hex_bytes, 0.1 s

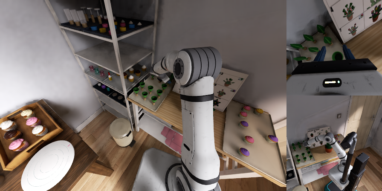R 205 504 645, 54 71 45, 47 18 -86, 56. Base. Camera 641, 0 74 68, 100 0 0

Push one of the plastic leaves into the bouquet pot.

7AB6EC8558998106AE7CD800800800
